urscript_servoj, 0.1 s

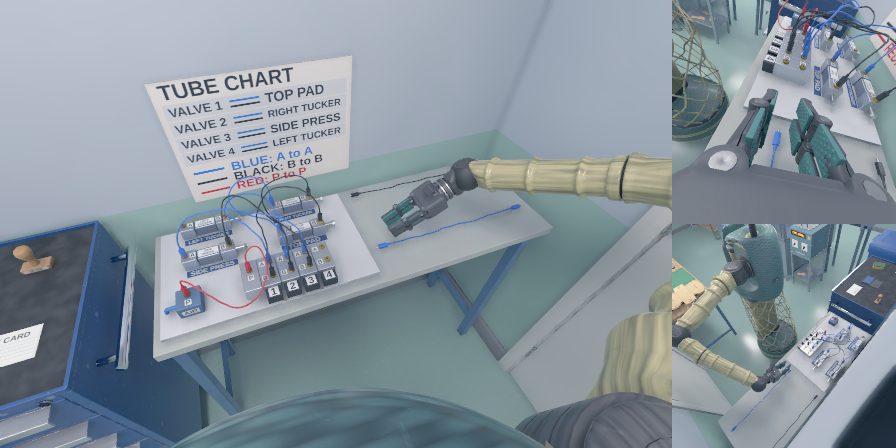R joints 96 71 56 96 -22 -57 72, 656 -364 110, -3 86 -51, 100 5 2, 28. Torso joints 765. Base. Head -18 47. Camera 126 -26 763, 65 -21 -73, -31 -95 0
servoj([1.6683, 1.2469, 0.9789, 1.6836, -0.3808, -1.0016, 1.2651])
rq_move(192)
set_torso([0.765])
set_base([0.000, 0.000, 0.0000])
set_head([-0.3139, 0.8206])

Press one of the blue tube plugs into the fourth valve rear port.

servoj([1.5744, 1.2266, 1.0022, 1.5999, -0.2436, -1.0564, 1.1314])
set_base([0.000, 0.000, 0.0002])
